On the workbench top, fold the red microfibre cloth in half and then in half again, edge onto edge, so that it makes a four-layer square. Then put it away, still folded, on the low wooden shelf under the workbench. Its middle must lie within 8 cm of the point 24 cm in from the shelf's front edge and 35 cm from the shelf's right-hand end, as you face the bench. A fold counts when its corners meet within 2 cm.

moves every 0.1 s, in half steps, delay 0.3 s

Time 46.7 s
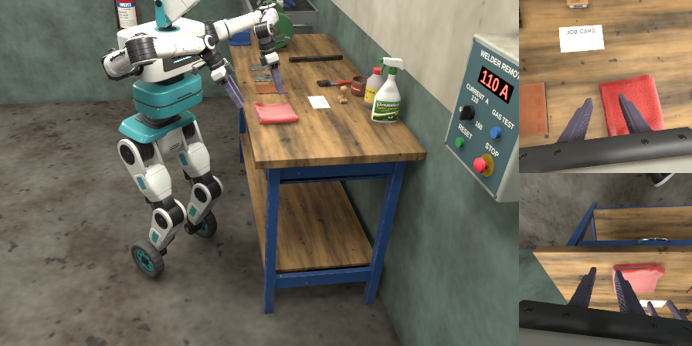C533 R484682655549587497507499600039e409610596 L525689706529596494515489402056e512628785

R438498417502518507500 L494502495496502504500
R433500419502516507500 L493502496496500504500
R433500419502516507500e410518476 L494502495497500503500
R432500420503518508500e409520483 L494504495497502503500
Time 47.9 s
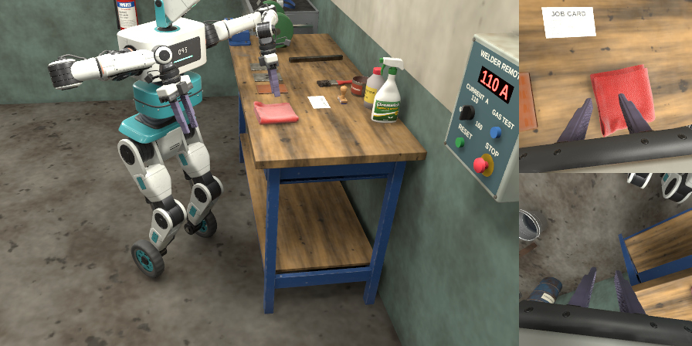C533 R441681601530595486548498588039e352625582 L520691702520597485515482403056e511630787

R450500440500514506500 L497502497
R472500466499508504500 L499502499499500501500
R491500489
hold
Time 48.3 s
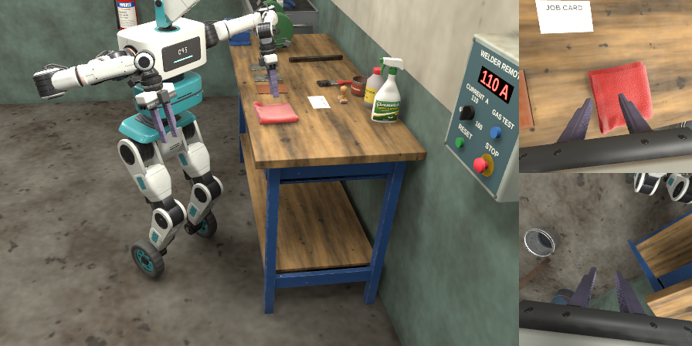C533 R426682584523596486558498581039e338633585 L519692701517597482514480403056e511631788

hold
hold
hold
L497524503
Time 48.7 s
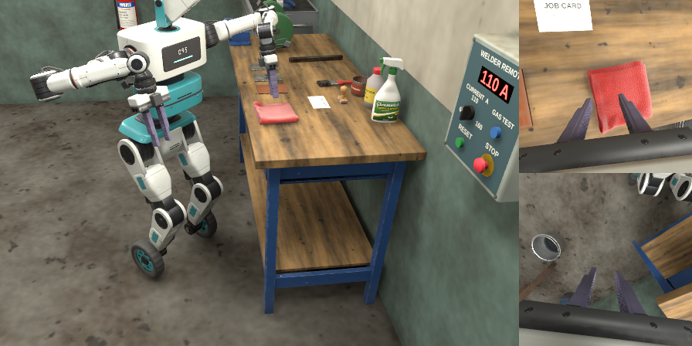C533 R423682580520597484561500579039e336635586 L519692701517597482514479403056e511631788

L494546503
L494554503
L494552503
L496542502
L499530501
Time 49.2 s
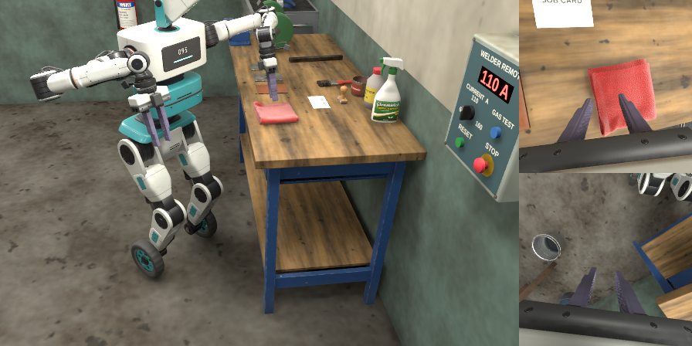C533 R423682580520597484561500579039e336635586 L518697701517597482515479403056e511633789

L500516500
hold
hold
L500506497497502500491
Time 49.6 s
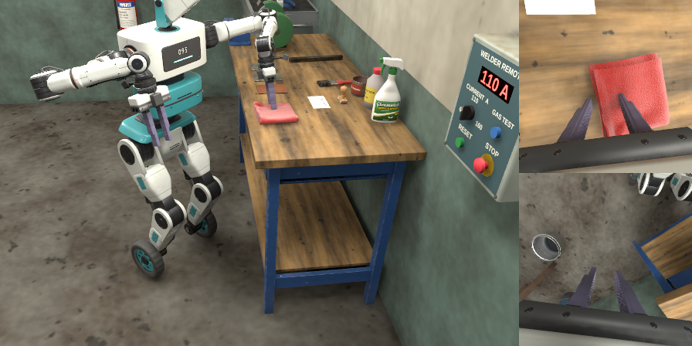C533 R423682580520597484561500579039e336635586 L517706702517597482514479403056e511636789

L501508496496502499481
L503510491493500499500
L504510487490500499470
L505510480487500499500
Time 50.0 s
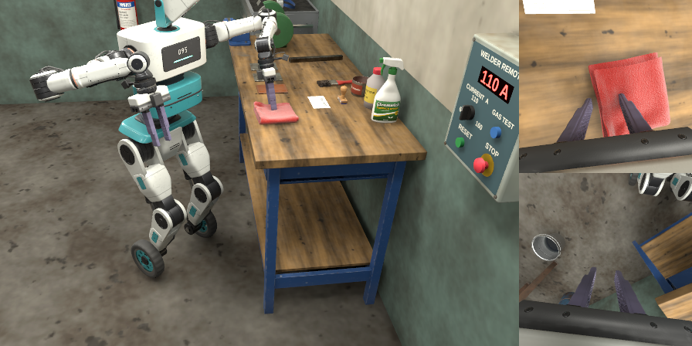C533 R423681580520597484561500579039e336635586 L517706702517597481514478403056e511636789

L504508484487500499490
L502508486489500498490
L502508489490500499490
L502510489492500500491
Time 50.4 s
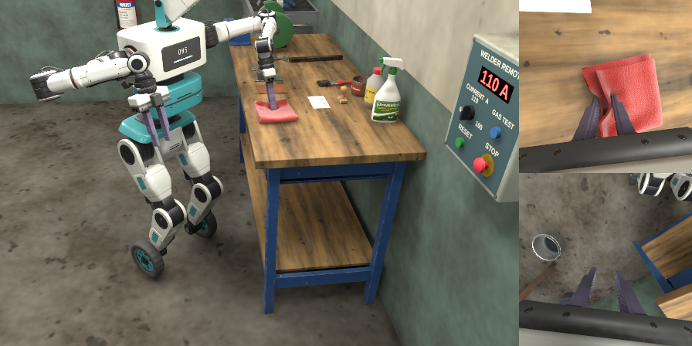C533 R423682580520597484561500579039e336635586 L518707699518595475514473405022e510637791

L501512490493500499493
L501512493494500500493
L500512494496500502494
L501514496499500501494
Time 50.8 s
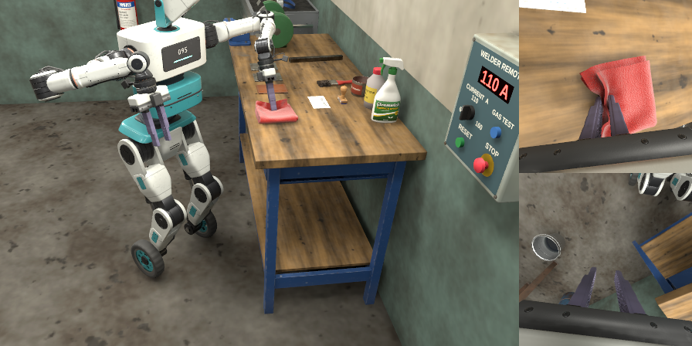C533 R423682580520597484561500579039e336635586 L518707697519593468513466407014e509639793

L501514496500500500494
L501514496500500500494
hold
hold
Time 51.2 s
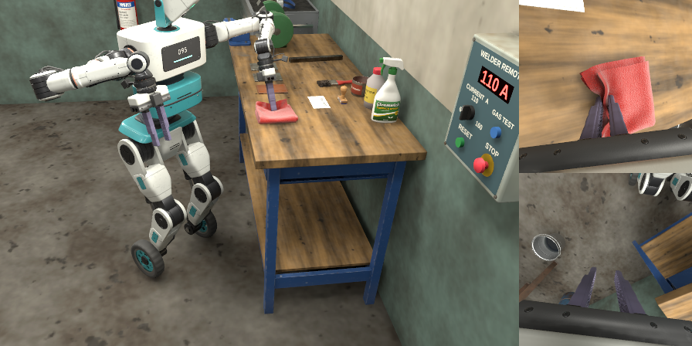C533 R422681580521597484561500579039e336635586 L518707696519592465514462408012e508639795

L501514499
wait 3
R501496499e499490501 L501508499e503490494
R501484499e499478501 L501496499e503478494
R501468499e500466500 L501478499e504466496
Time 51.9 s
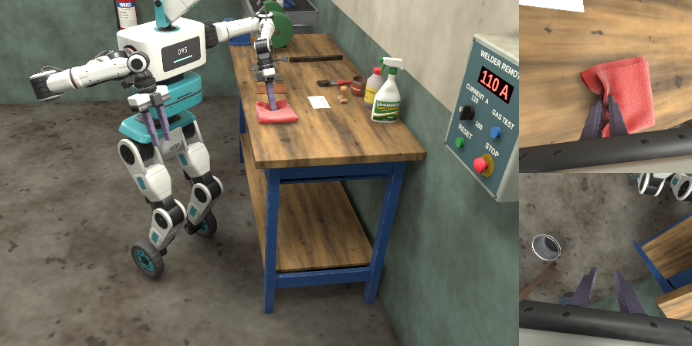C533 R422681580521597484561500579039e336635586 L518707696519591465513462409012e508639795

R500456500e501456499 L500460500e503456497
R500448500e501452499 L500448500e500452500
R500450500e501452499 L500448500e500454500
R500458500e500454500 L501458501e500456500
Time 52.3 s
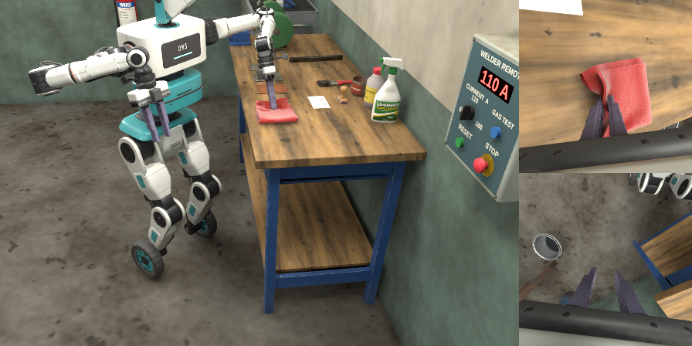C533 R423676580520597484561500579039e336630586 L518703696519592465514463408011e508635794

R500472500e499462501 L500472500e500462500
R500488500 L500486500
hold
hold
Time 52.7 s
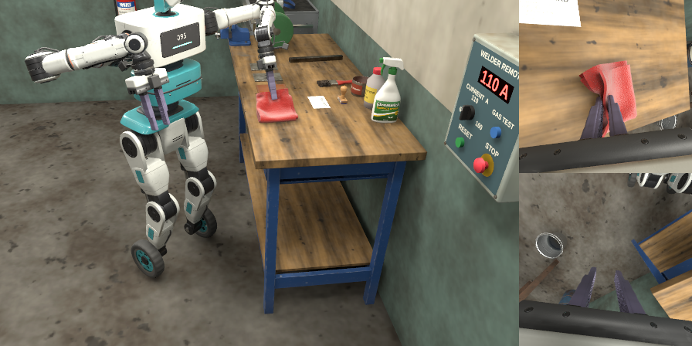C533 R423666580520597484561500579039e336620586 L518693696519592465514463408011e508625794

hold
hold
hold
hold
hold
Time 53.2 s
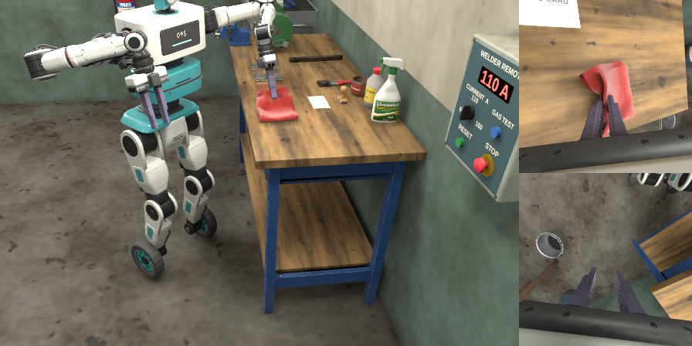C533 R423665580520597484561500579039e336618586 L518692696519592465514463408011e508622794

L499476486503502500500
L498450470507502501500
L497430459511502502500
L494418451513502501500
L487418444513502501500
L477426437513504501500e521436404
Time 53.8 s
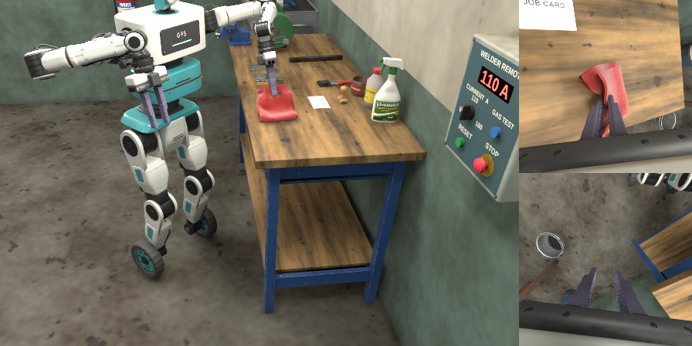C533 R423665580520597484561500579039e336618586 L518687693518593468513465407011e511619790

L462440429508506500500e512442405
L451456424503508500500e505454406
L441474420500510500500e501466408
L435486420500512500500e495472405
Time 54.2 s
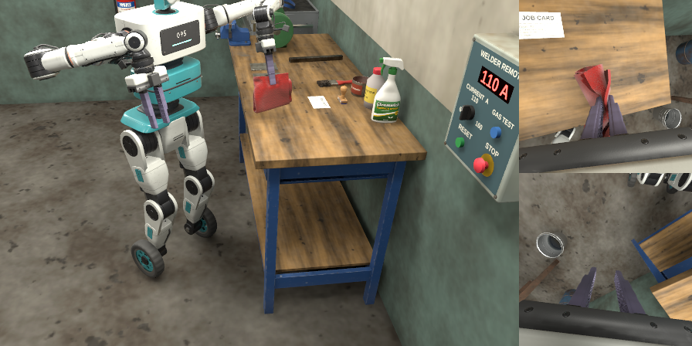C533 R423665580520597484561500579039e336617586 L515669681517596477512474404011e516607771

L431494422500512500500e491480407
L429492420500510500500e485480410
L431494422499510499500e477480407
L431494422499512499500e471484410
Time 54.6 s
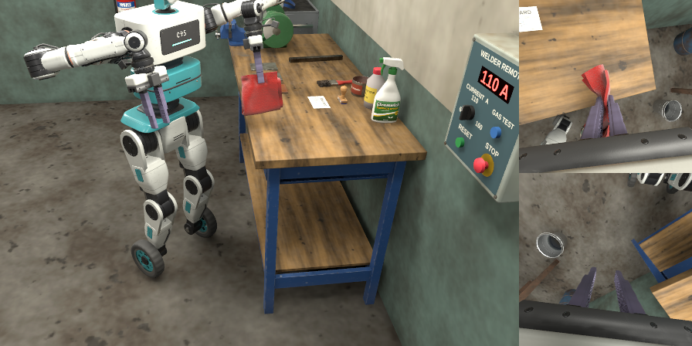C533 R423665580520597484561500579039e336617586 L502663664516596478505477403011e516598750

L431492422500512500500e467490412
L431492422500510500500e460492414
L432494420499510499500e455494417
L434494422497512500500e452498422
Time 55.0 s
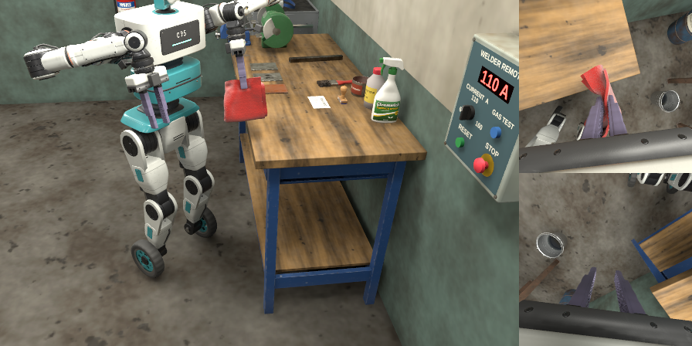C533 R423665580520597484561500579039e336617586 L486661647515596477497478403011e511594728

L438494431497510500500
L448494444499508499500
L472496468
L493498490
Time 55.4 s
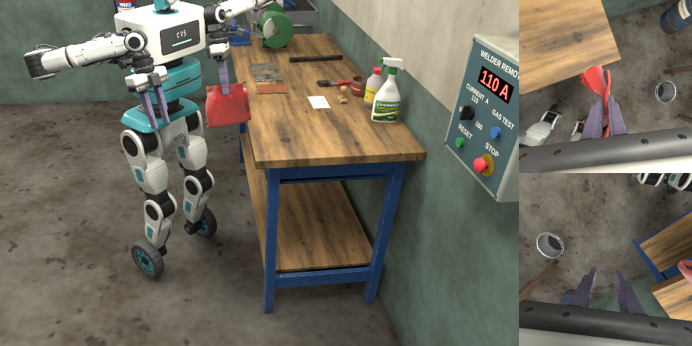C533 R423665580520597484561500579039e336617586 L471660629513596477490478403011e501593709

L501500499
L500500500499502501500
L500500500
L500500500500502500500
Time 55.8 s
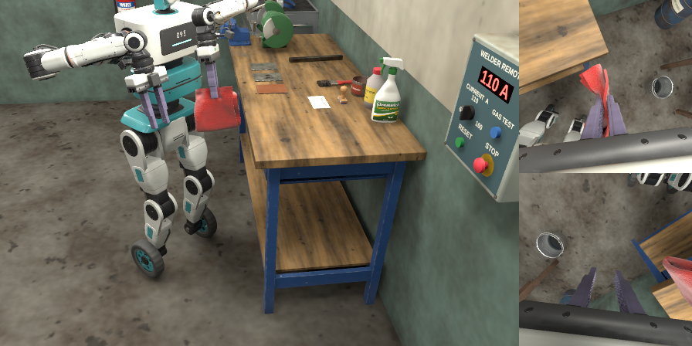C533 R423665580520597484561500579039e336617586 L463659622513596477487478403011e494593702

L500504500500504500500
L499508499501508499500
L498514496501512499500e504516493
L498522493500514497500e510532490
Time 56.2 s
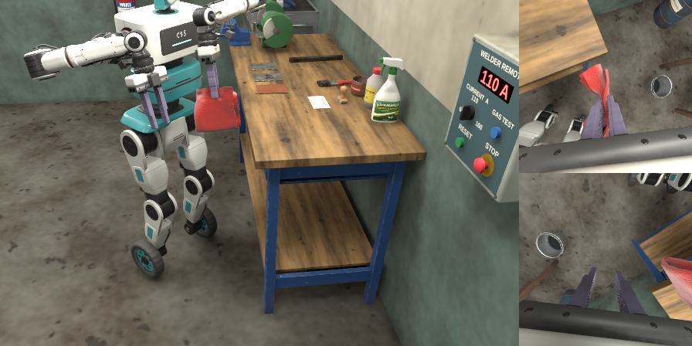C533 R423665580520597484561500579039e336617586 L464659622512596476486478403011e495593702

L497528492500518497500e512542487
L493534490503524497500e509548484
L491540489501528496500e509560481
L491544486501530496500e509566484
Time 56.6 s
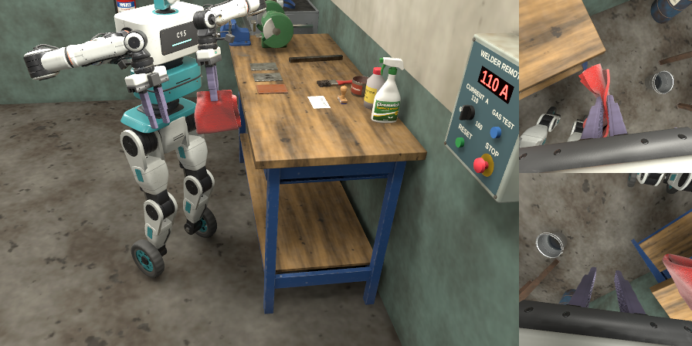C533 R423665580520597484561500579039e336618586 L463662621511596476479478405010e496597701

L491546486503532494500e504574481
L490550485501534493500e498584479
L488554483501536493500e492590479
L489556482501536493500e487596485
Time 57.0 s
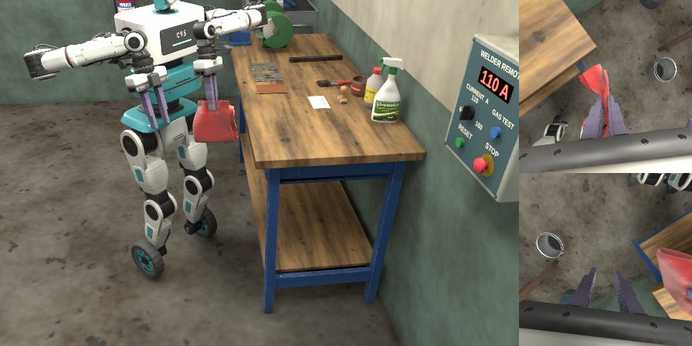C533 R423665580520597484561500579039e336617586 L462670619509596475463480409010e498610697

L491558483500534492500e480598487
L492558488498530490500e476602494
L497556492498526490500e472602501
L504556496498522490500e466596504
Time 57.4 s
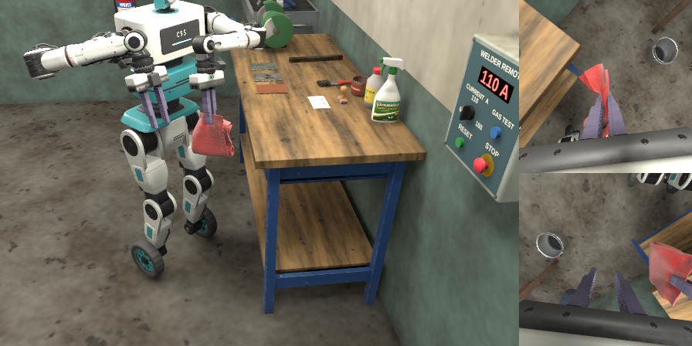C533 R423665580520597484561500579039e336617586 L459682615507597475437485424010e496630693

L509556503498518490500e464596513
L512558508498514490500e461594521
L516558515500512492500e459590527
L518556522500508492500e457584534
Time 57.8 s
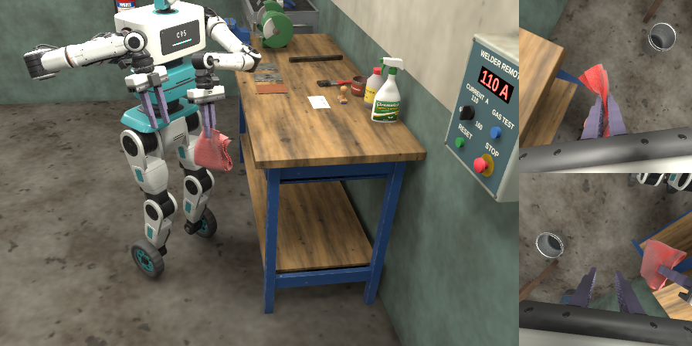C533 R423665580520597484561500579039e336617586 L459695613508596473422489438010e490652693

L521556528500506492500e458578540
L520554532500504492500e459572544
L520552535498502493500e461564545
L517548535498500493500e461556545
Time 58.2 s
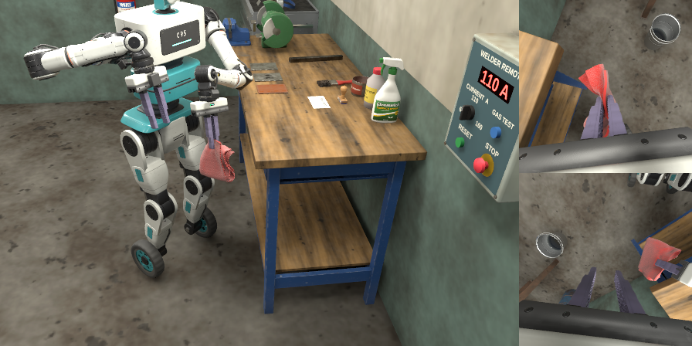C533 R423665580520597484561500579039e336617586 L462708616511595472417494445010e481672699

L514544535500500494500e462548544
L513540536500500494500e463540542
L510534534e467534538
L508528529500500497500e471526534
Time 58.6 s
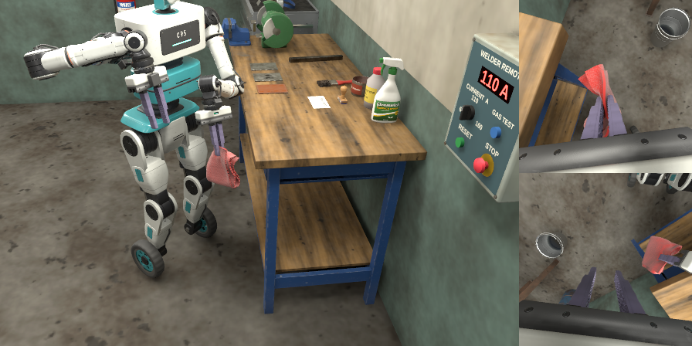C533 R423665580520597484561500579039e336617586 L466720623515594471415497447010e472687709

L507524525501500496500e477520528
L506518520e482514522
L503512514500500497500e488510516
L502506507e493506507
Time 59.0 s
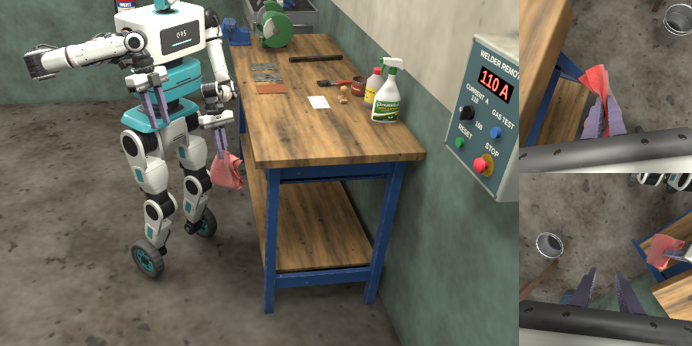C533 R423665580520597484561500579039e336617586 L468727630518594470416499446010e465695718

hold
hold
hold
hold
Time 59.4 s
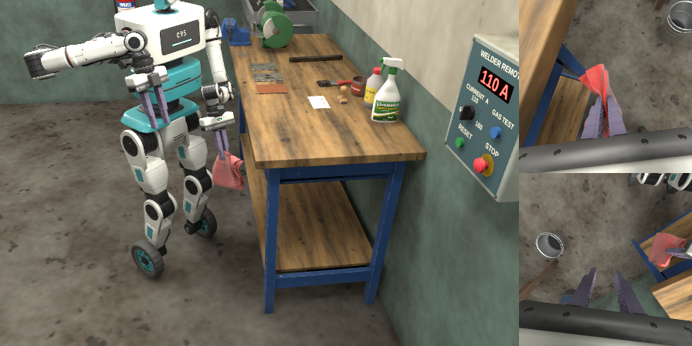C533 R423665580520597484561500579039e336617586 L469730634520593470416501446010e462697722

hold
R500504500 L499504501
R500510500e500510500 L499510501e500510500
R500518500e500520500 L500518500e501518499
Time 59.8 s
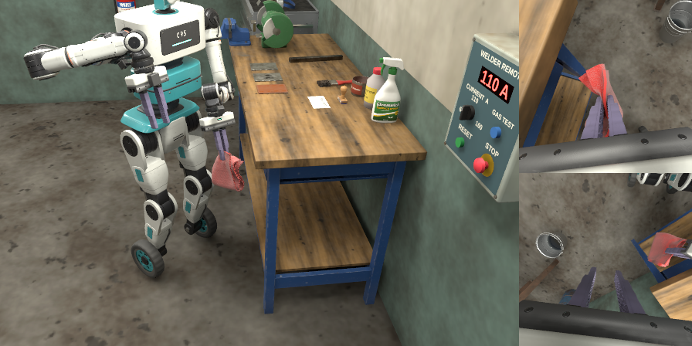C533 R423665580520597484561500579039e336618586 L469730634520594470416501446010e462697722

R500526500e500528500 L500526500e500526497
R500532500e500534500 L500532500e500532497
R500538500e500538500 L500538500e501538499
R500544500e500542500 L500544500e500540500
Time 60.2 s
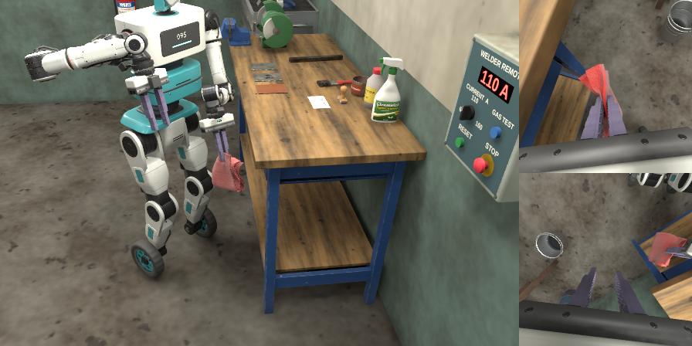C533 R423667580520597484561500579039e336620586 L469733634520594470416501446010e462700722

R500552500e499544501 L500552500e500542503
R500550500e499544501 L500550500e500542503
R500540500e500542500 L500542500e500540500
R500538500e500540500 L500536500e501538499
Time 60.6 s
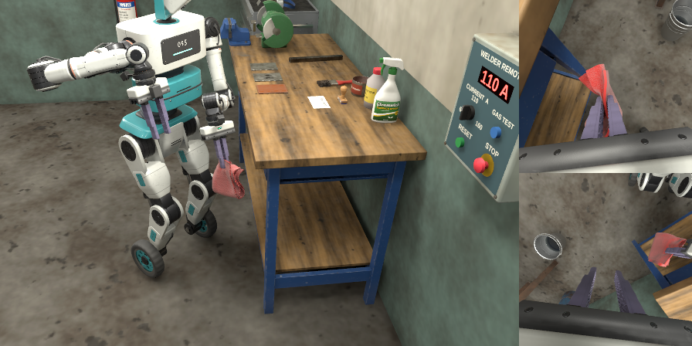C533 R423676580520597484561500579039e336628586 L469741634520594470416501446010e462708723

R500540500e500538500 L500538500e501538499
R500538500e500538500 L500538500e501538499
R500538500e500538500 L501538501e500540500
R500538500e500540500 L501538501e500540497
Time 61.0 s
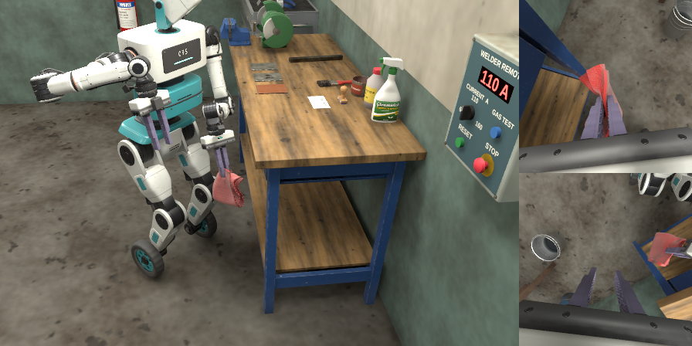C533 R423685580520597484561500579039e336637586 L469750634520594470416501446010e462717723

R500540500e500542500 L500540500e501540499
R500540500e500540500 L500538500e500540497
R500542500e500540500 L500542500e499540499
R500540500e500540500 L500540500e500540500
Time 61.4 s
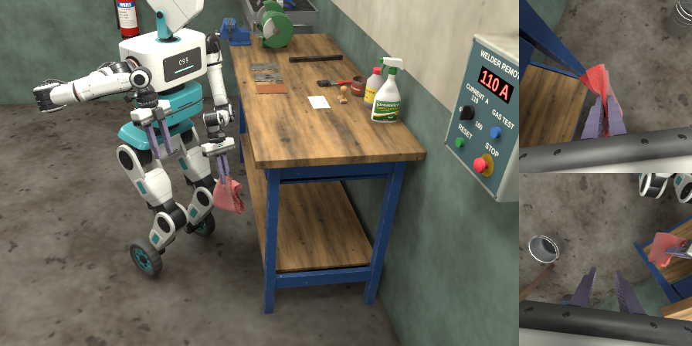C533 R423695580520597484561500579039e336646586 L469760634520594470416501446010e462726723

R500538500e500540500 L500538500e501540499
R500540500e500542500 L500540500e501540499
R500540500e500540500 L500540500e501540499
R500542500e500540500 L500542500e500540500
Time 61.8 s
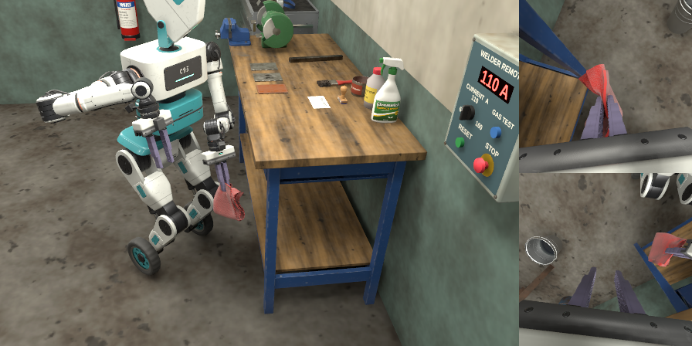C533 R423704580520597484561500579039e336655586 L469769634520594470416501446010e462735723

R500540500e500540500 L500540500e500540500
R500542500e500540500 L500542500e500540500
R500538500e500540500 L500538500e501540499
R500538500e500542500 L500538500e500540497
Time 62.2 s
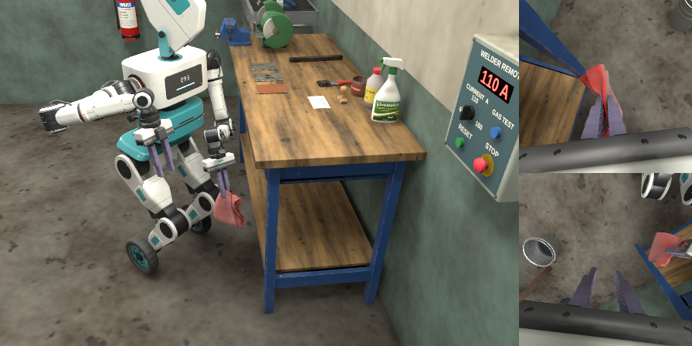C533 R423713580520597484561500579039e336664586 L469778634520593470416501446010e462744723

R500540500e500542500 L500538500e500540497
R500544500e500542500 L500542500e500540500
R500540500e500540500 L500542500e500540500
R500540500e500540500 L500540500e500540500
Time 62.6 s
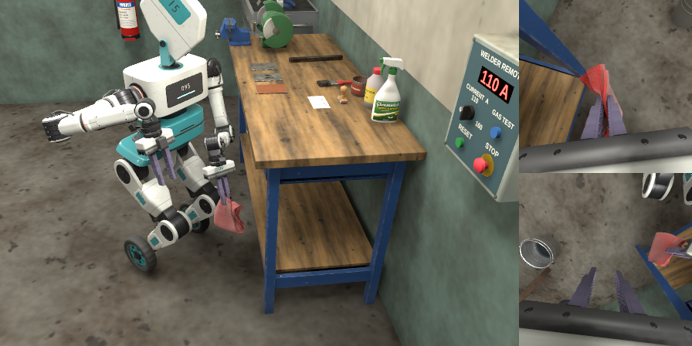C533 R423721580520597484561500579039e336673586 L469786634520593470416501446010e462753723

R500538500e500540500 L500538500e501540499
R500540500e500540500 L500538500e501540499
R500540500e500540500 L500540500e501540499
R500540500e500540500 L500540500e500540500
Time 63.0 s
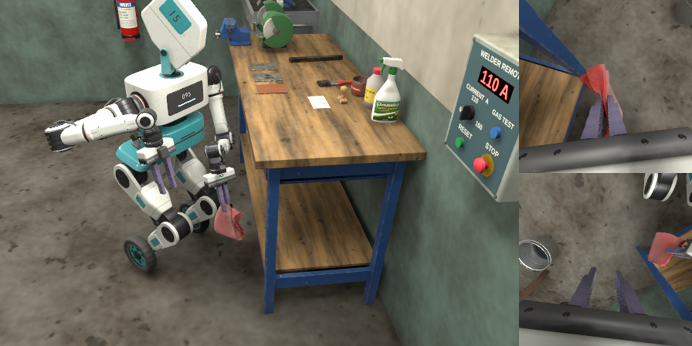C533 R423731580520597484561500579039e336682586 L469796634520594470416501446010e462762723

R500536500e500538500 L500536500e500540497
R500528500e503538500 L500528500e500540494
R500520500e503528500 L500520500e501528496
R500514500e500516500 L500514500e501514499
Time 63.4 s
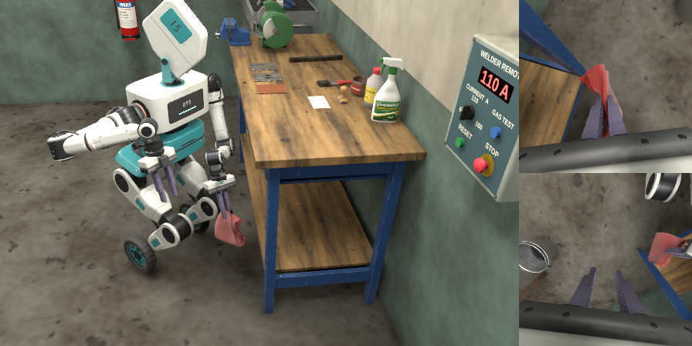C533 R423740580520597484561500579039e336691586 L469805634520593470416501446010e462771723

R500506500
hold
hold
hold
